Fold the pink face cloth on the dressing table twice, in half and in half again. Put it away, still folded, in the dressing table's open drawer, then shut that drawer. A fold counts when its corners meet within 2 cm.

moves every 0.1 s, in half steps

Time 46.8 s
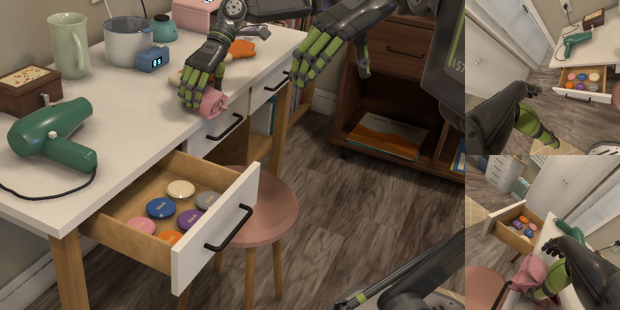C533 R490637520490598480454478414086t516494623i521595625m504595626r487596622l473594607e579586567 L542579432500600499596500529096t515512623i521394624m504394625r487393622l472396602e574523361

R504502497t498497500
R503502495498502502500t498499500
R503500495t498501500
R503500495t498503501
R501500496498500502500t498505501
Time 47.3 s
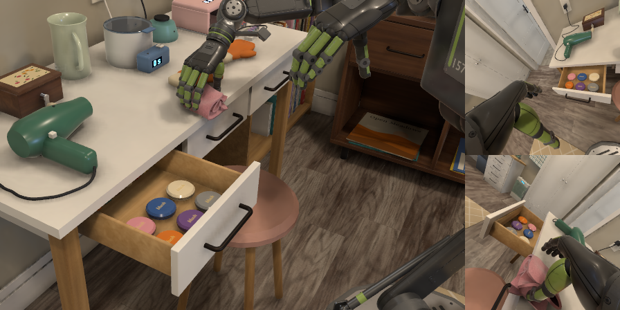C533 R490637519490597480454478414089t515491623i521595625m504595626r487596622l473595607e578586566 L542579432500600499596500529096t515512623i521394624m504394625r487393622l472396602e574523361

R501500496t499506501
R503500495t499507501
Rt500506501
hold
Rt501504500
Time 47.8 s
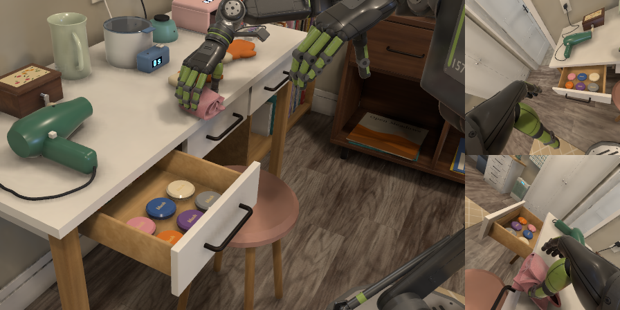C533 R489637518490597480454477414083t514498624i521595625m504595626r487596622l473595607e578587566 L542579432500600499596500529096t515512623i521394624m504394625r487393622l472396602e574523361

hold
hold
hold
R509498505491500506500t501501500
R511494506482496511500
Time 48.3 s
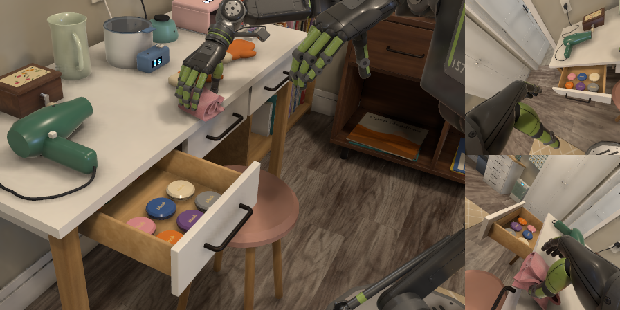C533 R489637518488597477455474414080t514500624i521595625m504595626r487596622l473595607e579587566 L542579432500600499596500529096t515512623i521394624m504394625r487393622l472396602e574523361

R513494508476494514500t501500501
R515492508472494515500
R515492508470494515500t501499501
R513494508472494513500t501499500
R511498504481496509500t501498500e482532477
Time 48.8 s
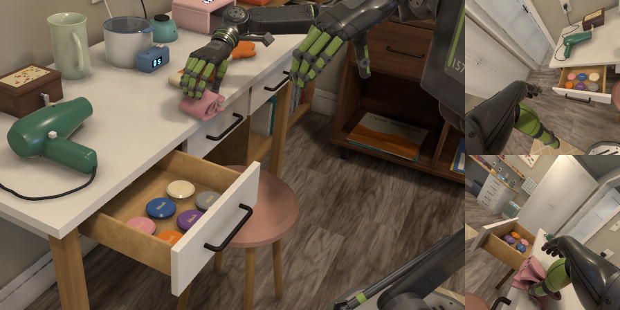C533 R490634520479586453465449422080t515500625i521595625m504595626r487596622l473595607e583597563 L542579432500600499596500529096t515512623i521394624m504394625r487393622l472396602e574523361

Rt501498499
hold
R508504497t501498499
Ri500496501m500493500
Ri501492501m500492500
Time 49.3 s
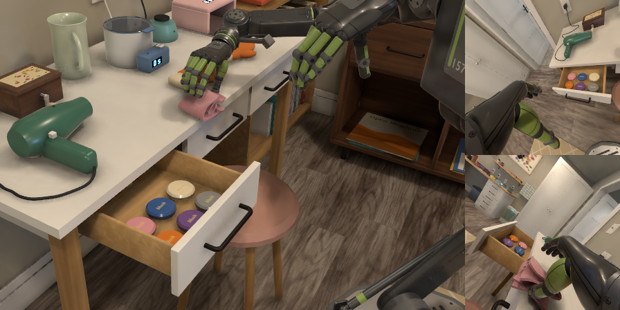C533 R490633520478584451466446423079t515499624i521593626m504592626r487596622l473595607e583598563 L542579432500600499596500529096t515512623i521394624m504394625r487393622l472396602e574523361

Ri501492501
Ri501492501m500495501
Ri500492500m500495501
Ri500492500m500495501
Ri500492500m500494500
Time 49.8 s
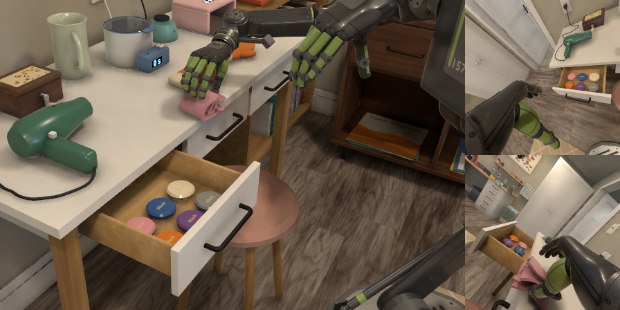C533 R490633520478584451466446423067t515499624i522580627m504583627r487596622l473595607e583598563 L542579432500600499596500529096t515512623i521394624m504394625r487393622l472396602e574523361

Ri500492500m500494500
Ri500493499m500494500
Ri499492499m500494500
Ri499493499m500494500
Rm500494500
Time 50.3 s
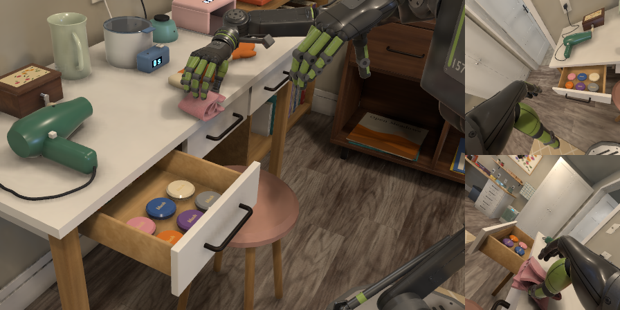C533 R490633520478584451466446423058t515499624i521569626m504574627r487596622l473595607e583598563 L542579432500600499596500529096t515512623i521394624m504394625r487393622l472396602e574523361

Ri500496499m500494499
Ri500497500m500494499
R510502500m500494499
R513500504
R516498510t501498500
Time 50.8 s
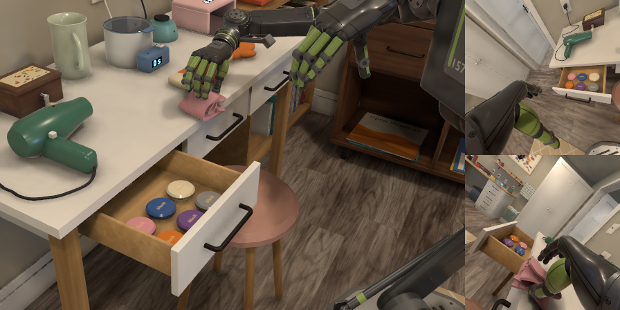C533 R491633520478584451466446423050t515500624i521565626m504565625r487596622l473595607e584598563 L542579432500600499596500529096t515512623i521394624m504394625r487393622l472396602e574523361

R516496514
R519494517498502500500
R522492521
R524490521498500500500
R521490519
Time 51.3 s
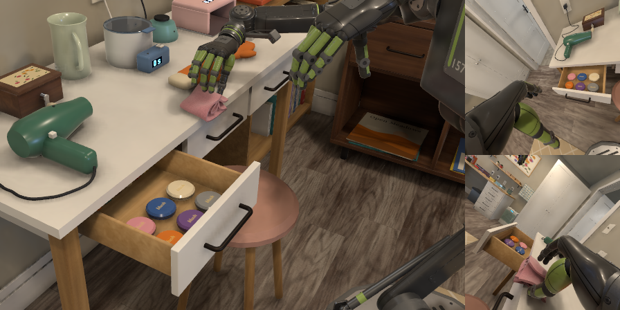C533 R494631526478583449466445424052t516498624i521564626m504565625r487596622l473595607e587596565 L542579432500600499596500529096t515512623i521394624m504394625r487393622l472396602e574523361

R516494510498500500500
hold
hold
hold
R510498500498502502500t499513500i500501500m500501500r500488500l500488502
R512498502496504503500
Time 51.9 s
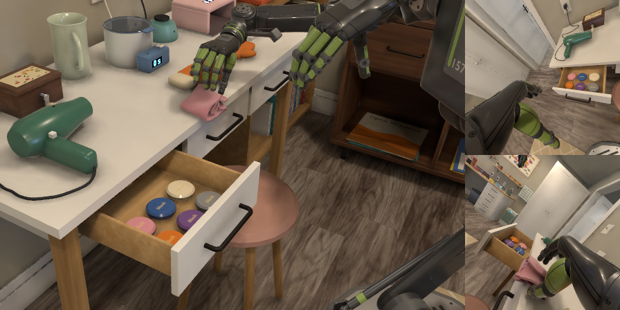C533 R495631527478583449466444424052t516498624i521564626m504565625r487596622l473595607e588596565 L542579432500600499596500529096t515512623i521394624m504394625r487393622l472396602e575523361

R514500502494506503500t499513500r500488500l500489501
R514500500493506505500t500513500r500488500l499488500
R516500499491508506500t500513500r500488500l500488500
R516498501491508506500t500512500r500488500l500488500
R514498502491508506500i500499500m500499500r500488500l500494500
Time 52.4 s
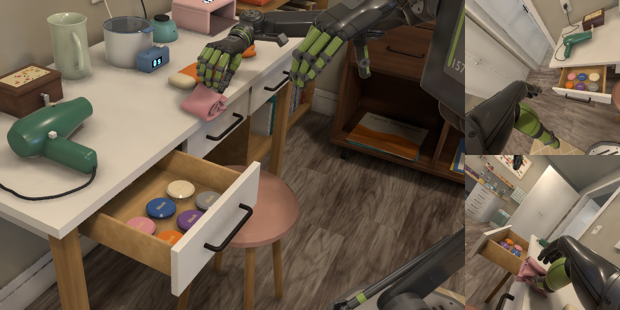C533 R497630528471578444464437431029t515521624i521565626m504566625r487573622l473571609e594600564 L542579432500600499596500529096t515512623i521394624m504394625r487393622l472396602e574523361

R514500502491508506500t500502499i500495499m500497499r500485500l500488500e492514489
R514502502491508506500t500503500i500500499m501500500r500497500l500499500
R514502502491508506500t500502500i500499500m500499500r500494500l500494500
R514502500493508505500t501506500i500498500m500499500
R514502500494508503500t500501500i500501500m500499500r500499500l500499500
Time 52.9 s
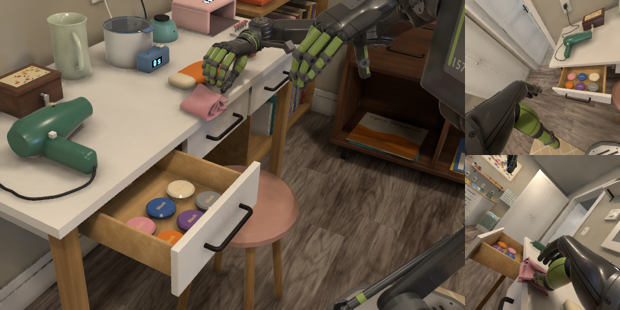C533 R499631529463571441463430439022t515527624i521563625m504564625r487560622l472562609e600604562 L542579432500600499596500529096t515512623i521394624m504394625r487393622l472396602e574523361

R512504498494508503500t500502500i500502500m500501500r500506500l501506500
R512506498495510505500m500502500
R512506498495510505500l500504500
R512504500495508505500
R512504500494508503500
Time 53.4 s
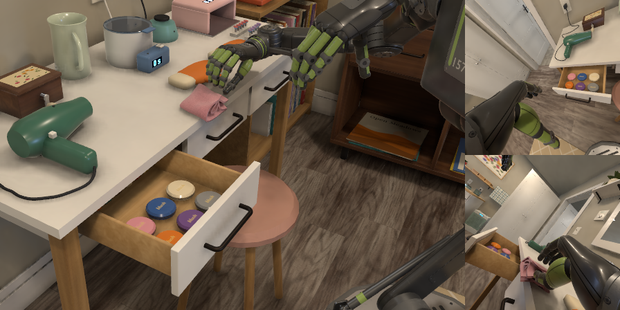C533 R501632529455567440461425446022t515528624i521565625m504565625r487566622l472568609e605609560 L542579432500600499596500529096t515512623i521394624m504394625r487393622l472396602e574523361

R512506500494508503500
R508502499496506503500
hold
hold
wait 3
R505500495
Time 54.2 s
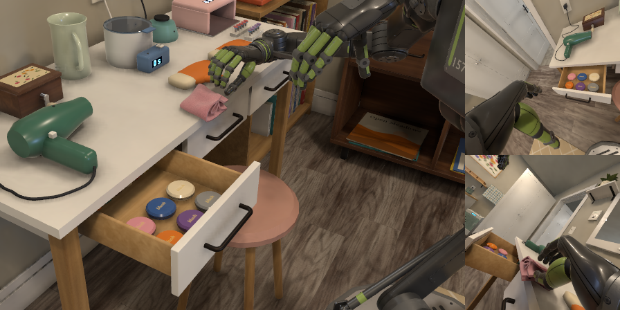C533 R502632530452564441459423450022t515529624i521565625m504565625r487566622l472568609e608611558 L542579432500600499596500529096t515512623i521394624m504394625r487393622l472396602e574523361

hold
hold
hold
R499498494504500497500
R496498488507500495500
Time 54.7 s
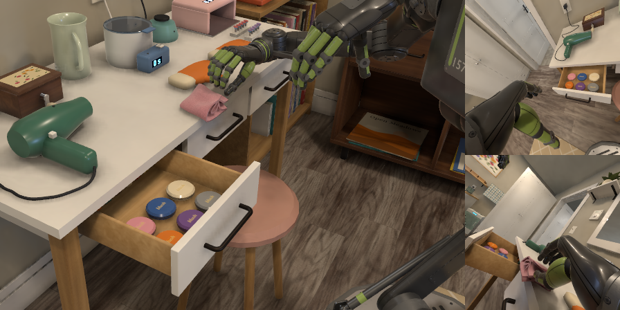C533 R501632529453566442458425449022t515529624i521565625m504565625r487566622l472568609e608610558 L542579432500600499596500529096t515512623i521394624m504394625r487393622l472396602e574523361

R491498483511500492500
R491498479513500490500e463474520
R489498480513500490500e461472520
R491498481511500492500e460478515
R494500485507500495500
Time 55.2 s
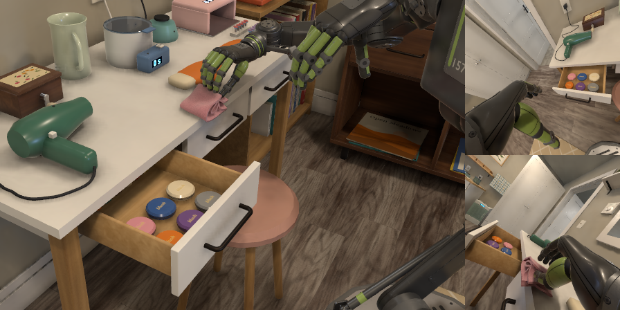C533 R498632524459575449453434441022t515529624i521565625m504565625r487566622l472568609e604604563 L542579432500600499596500529096t515512623i521394624m504394625r487393622l472396602e574523361

R496502486504500497500
R496502486
R496502486502500500500
hold
R503500495
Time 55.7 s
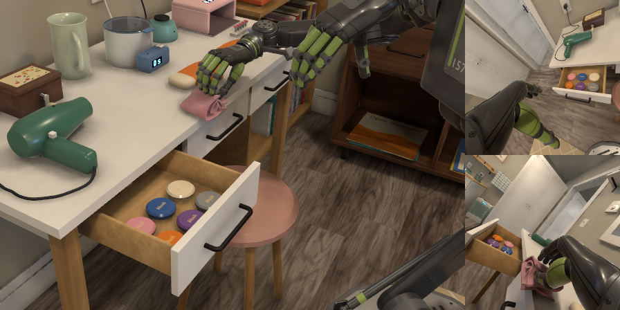C533 R496633522459577450452436440022t515529624i521565625m504565625r487566622l472568609e602603564 L542579432500600499596500529096t515512623i521394624m504394625r487393622l472396602e574523361

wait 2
Rt500505500i500496500m500495500r500494499l500495500
R506500499
R506500501t500505500i500495500m500495500r500494500l500494500
R508500501t500504500i500495500m500495500r500495500l500494500
R508500501t500504500i500495500m500495500r500495500l500494500
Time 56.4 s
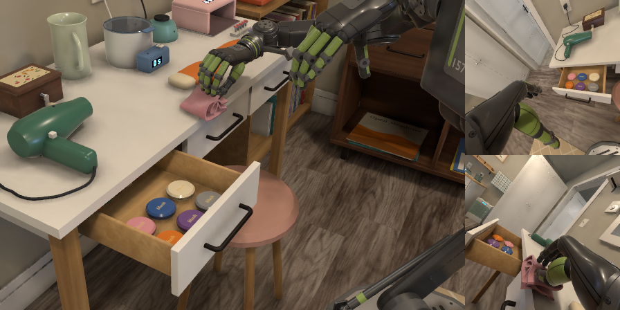C533 R496633523459577450452436440011t515534624i521560625m504560625r487559622l472561609e602603564 L542579432500600499596500529096t515512623i521394624m504394625r487393622l472396602e574523361

Rt500504500i500495500m500495500r500494500l501494500
R506500501t500504500i500495500m500495500r500495500l501494500
Rt500505500i500494500m500495500r500495500l500494500
Rt500505500i500494500m500494500r500494500l500494500
Rt500506499i500493498m500493499r500495500l500495500
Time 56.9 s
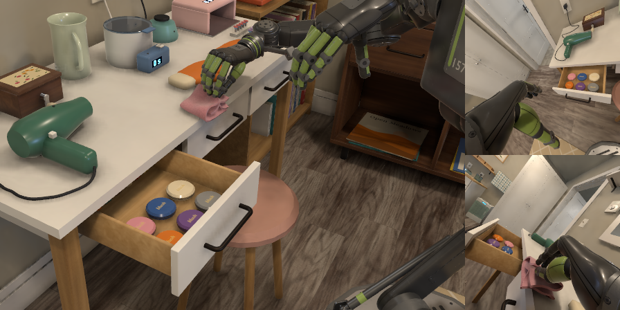C533 R496633523459577450452436440002t515537626i521554627m504553627r487550622l472551610e603603564 L542579432500600499596500529096t515512623i521394624m504394625r487393622l472396602e574523361

Rt500505499i500494498m500495499r500496500
Rt500510497i499494498m501496498
Rt501514496i499492498m501495497
hold
R508500501498500500500
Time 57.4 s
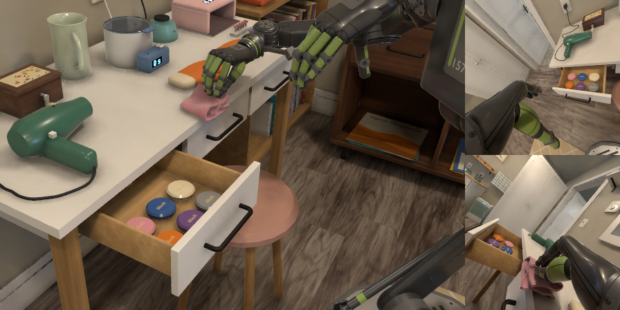C533 R496633523459577450452436440001t515536626i521551626m504553627r487547622l472549610e603603564 L542579432500600499596500529096t515512623i521394624m504394625r487393622l472396602e574523361

R511500504t501515495i499493497
R513502506496500503500
R513504508497500505500
R514506510497500505500
R516504510496500503500t501515496
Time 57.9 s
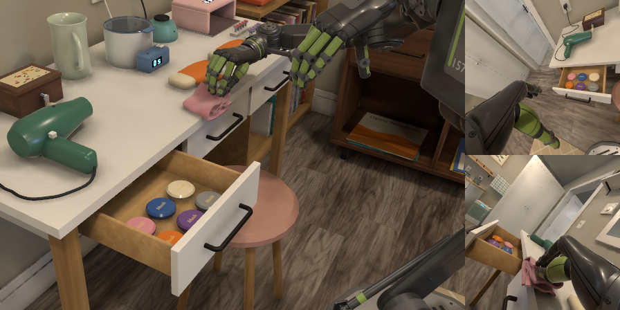C533 R499634526457574448454432442001t515536626i521550625m504553627r487547622l472549610e605605562 L542579432500600499596500529096t515512623i521394624m504394625r487393622l472396602e574523361

R516504510496500503500
R513504508496500503500
Rm500494497
R506500499
hold
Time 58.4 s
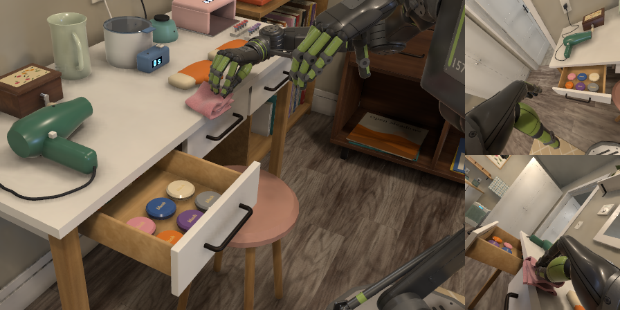C533 R500634528456572446455431444000t514538626i520546624m503552626r487547622l472549610e606607561 L542579432500600499596500529096t515512623i521394624m504394625r487393622l472396602e574523361

Rt502516495
Rm501494498
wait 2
R504498497t501510497i500503501m500498498r500504500l499504500
R504494497t501501498i501511502m500506499r500508500l499509500
R506492499t501493499i501516502m500512500r500519502l500515500
R511492502t501491499i500515501m501512499r500514501l501514500
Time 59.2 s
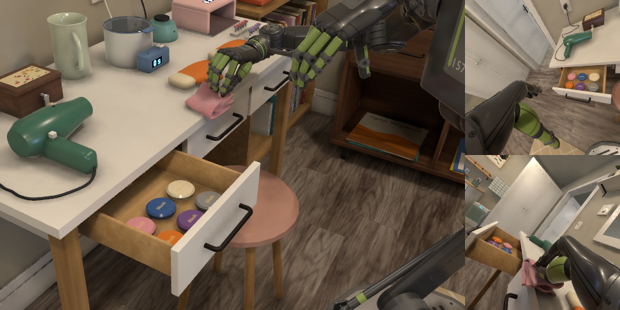C533 R500634528456572446455431444003t515537624i521553626m504557626r487556622l471557610e607607561 L542579432500600499596500529096t515512623i521394624m504394625r487393622l472396602e574523361

R513490506i500513500r501508499
R513488508i500506499m500503499r500502498l501505500
R518488513500502500500r500501499l500502500e489490506
R523492517500504500500m500499500e495490507
R528494522502506500500
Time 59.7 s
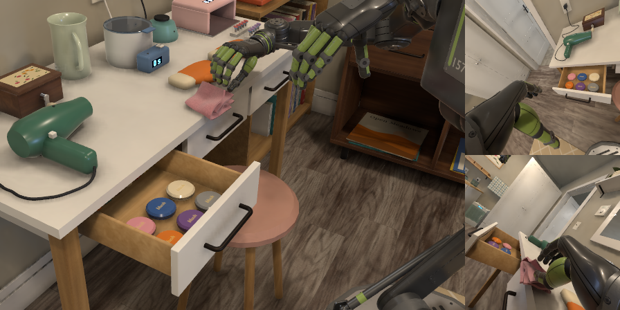C533 R504631532456572447454431444020t515529624i521564625m504565625r487565621l473567610e610604563 L542579432500600499596500529096t515512623i521394624m504394625r487393622l472396602e574523361

R532496523502506498500
R534498525504506497500
R532500523504506497500
R523500515502504498500
hold
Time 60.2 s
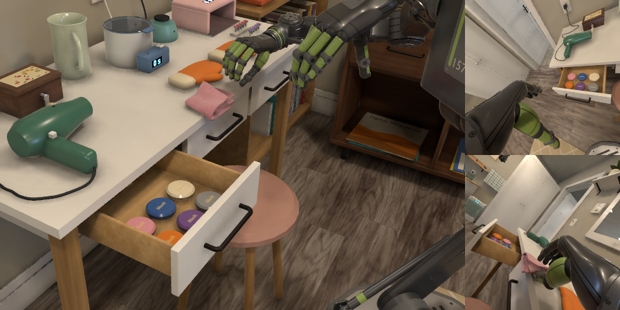C533 R510630538454574451449433445020t515529624i521564625m504564625r487565621l472567610e618603563 L542579432500600499596500529096t515512623i521394624m504394625r487393622l472396602e574523361

hold
hold
R504510501502502498500
R507520505505504495500
R509532509509506492500
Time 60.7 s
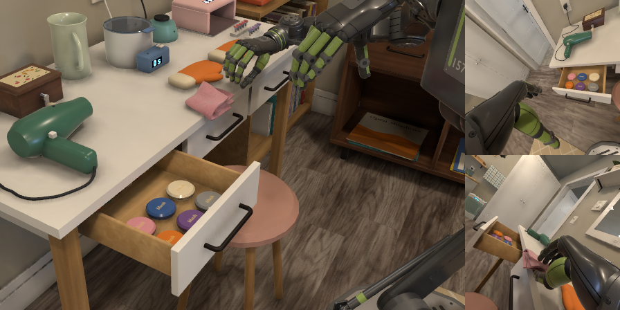C533 R511633540456577454447436445020t515529624i521564625m504564625r487565621l472567610e619603563 L542579432500600499596500529096t515512623i521394624m504394625r487393622l472396602e574523361

R510538511509506491500e479492507
R507536505507506493500e475496506
R502530498506504497500
R496522488
R494514485
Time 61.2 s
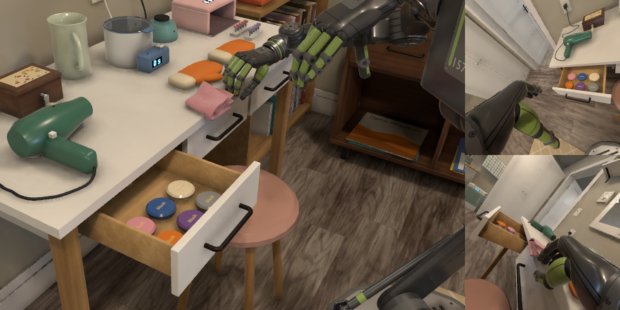C533 R511641540457581459442441444020t515529624i521564625m504564625r487565621l472567610e619602563 L542579432500600499596500529096t515512623i521394624m504394625r487393622l472396602e574523361

R495508485
R495504485
R495500485
R495498485
R495498485
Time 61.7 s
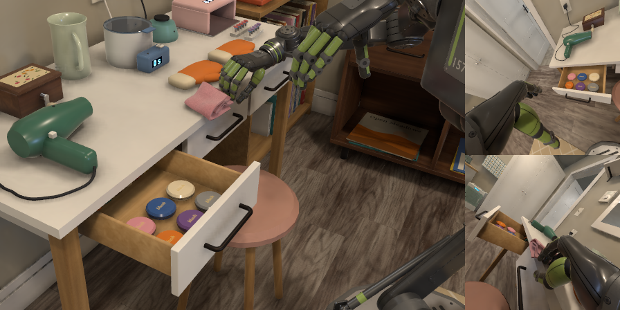C533 R508642537457581459442441444020t515529624i521564625m504564625r487565621l472567610e617603562 L542579432500600499596500529096t515512623i521394624m504394625r487393622l472396602e574523361

R496500486
R501498496
R509494505
R516492512
R521490517
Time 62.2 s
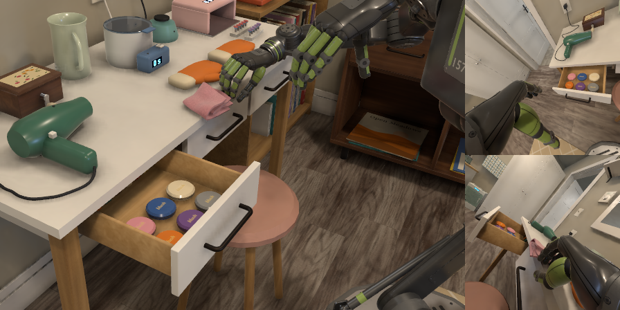C533 R508641537457581459442441444020t515529624i521564625m504564625r487565621l472567610e617603563 L542579432500600499596500529096t515512623i521394624m504394625r487393622l472396602e574523361

R523488519
R521490517e487492508
R514494510
hold
R504500497
hold
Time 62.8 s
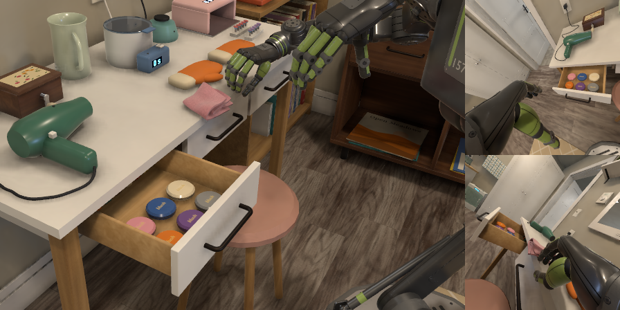C533 R512639541457581459442441444020t515529624i521564625m504564625r487565621l472567610e620601563 L542579432500600499596500529096t515512623i521394624m504394625r487393622l472396602e574523361

hold
R501504492500496500500
R496508488500494500500
R489512483500490500500
R487514480500488500500
R489510482500492500500
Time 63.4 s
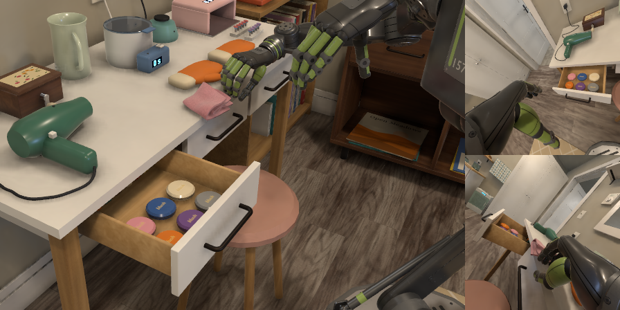C533 R509642538460581456446441440020t515529624i521564625m504564625r487565621l472567610e615602563 L542579432500600499596500529096t515512623i521394624m504394625r487393622l472396602e574523361

R491504483500496500500
R495502485
R496500486
R496500486
R496500486
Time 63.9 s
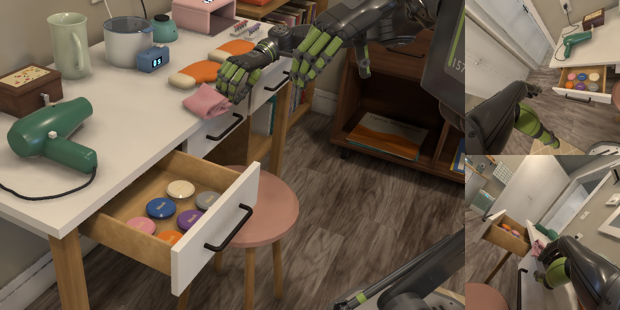C533 R507643535461581456447441439020t515529624i521564625m504564625r487565621l472567610e612603563 L542579432500600499596500529096t515512623i521394624m504394625r487393622l472396602e574523361

R496500486
R496498486
R496498486
R498500488
R503498495
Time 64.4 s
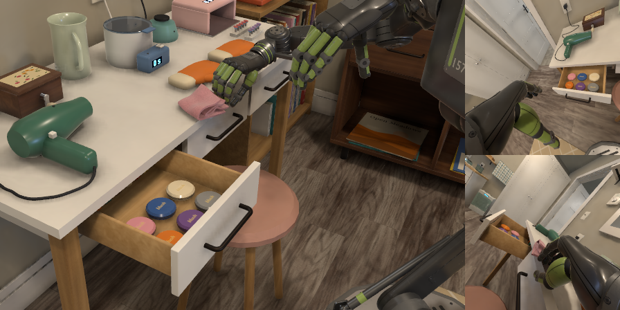C533 R504643532461581456447441439020t515529624i521564625m504564625r487565621l472567610e610604563 L542579432500600499596500529096t515512623i521394624m504394625r487393622l472396602e574523361

R511496504
R518492513
R523490519e489492506
R523490519
R521492517
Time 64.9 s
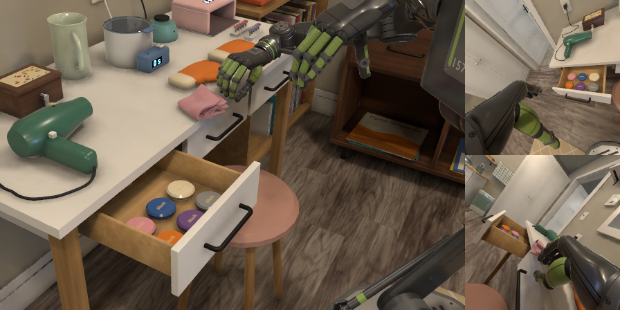C533 R508641536461581456447441439020t515529624i521564625m504564625r487565621l472567610e613602564 L542579432500600499596500529096t515512623i521394624m504394625r487393622l472396602e574523361

R516494510
hold
hold
hold
R509500492498508502500t500488500i500513500m500513500r500511500l500512500
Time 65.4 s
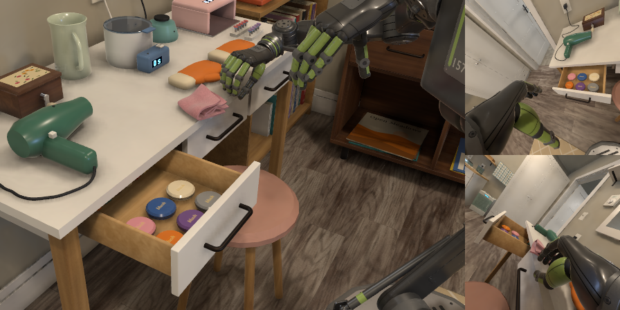C533 R509640538461581456447441439020t515529624i521564625m504564625r487565621l472567610e614601564 L542579432500600499596500529096t515512623i521394624m504394625r487393622l472396602e574523361

R514498486497518505500t500476500i500525500m500523500r500520501l500524499
R521498478497528507500t500477500i500523500r500518501l499521499
R523496476495534507500m500514500r500514500l501512499
R522496474495536509500r500508499l501503499e544520473
R522498472495536509500e540520471
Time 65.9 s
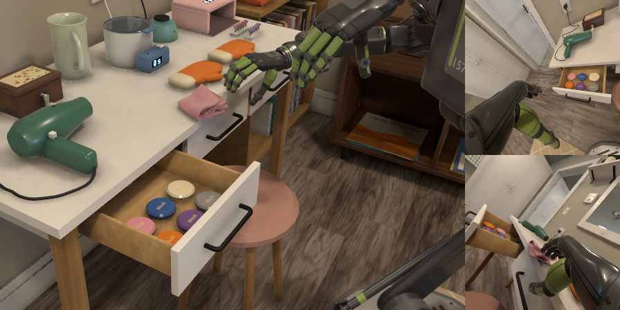C533 R513639533445576466436435459070t515504624i521589625m504589625r487589622l473589609e629605558 L542579432500600499596500529096t515512623i521394624m504394625r487393622l472396602e574523361

R520500473493538509500e535522468
R516500471494538511500l499503499
R511500470498536511500
R507500468500536510500
R503502467500536510500
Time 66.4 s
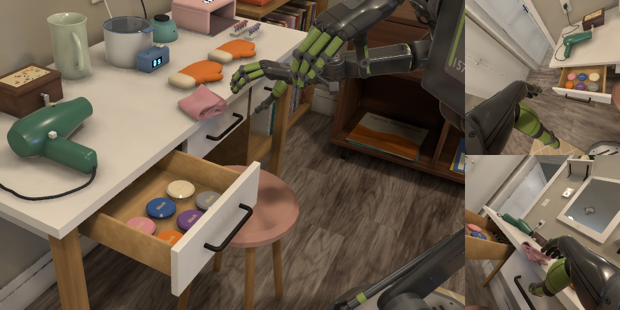C533 R515638526430570486432428485070t515504624i521589625m504589625r487590621l473589609e641610548 L542579432500600499596500529096t515512623i521394624m504394625r487393622l472396602e574523361

R498502464500538510500
R496504464502538510500e475534482
R496506464502536510500e472550462
R495508466499536508500e470562442
R492506465499538508500
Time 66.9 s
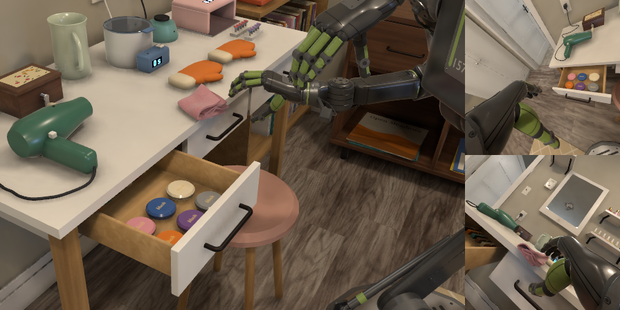C533 R513639518424563511437423509070t515504624i521589625m504589625r487590621l473589609e641621535 L542579432500600499596500529096t515512623i521394624m504394625r487393622l472396602e574523361

R486506466501538508500
R480508467503536508500e444558426
R475508470503536508500e427548449
R474506474503534508500e420540466
R483504482503522506500e439524483
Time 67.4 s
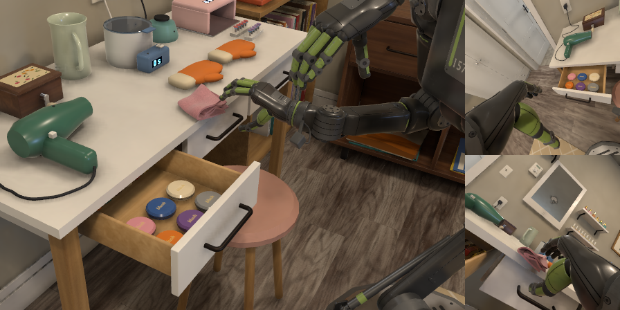C533 R506640512427558537449418527070t515504624i521589625m504589625r487590621l473589609e630634517 L542579432500600499596500529096t515512623i521394624m504394625r487393622l472396602e574523361

Re467510497
hold
hold
hold
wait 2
R502504500
